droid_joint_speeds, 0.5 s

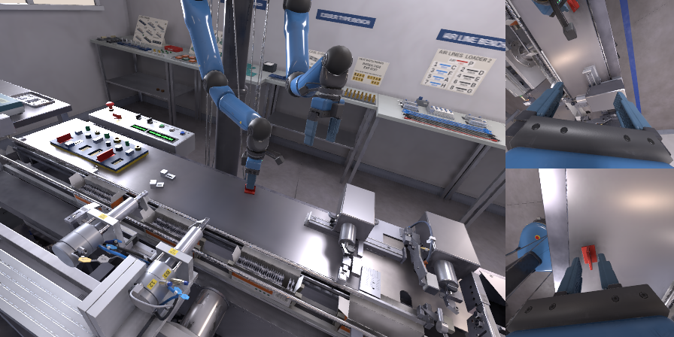R joints -23 31 58 0 -89 133, 573 -11 947, 0 0 -100, 94 -35 0, 32. L joints -5 39 87 0 -113 28, 661 161 1185, 21 -2 -98, -38 92 -10, 94. Torso joints 845. Base. Camera 1265 -220 1523, -78 23 -58, 20 97 12

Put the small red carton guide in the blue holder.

[0.00, 0.02, -0.14, 0.00, 0.12, 0.00, 0.80, 0.00, 0.00, 0.00, 0.00, 0.00, 0.00, 0.00, 0.000, 0.000, 0.000, 0.000]
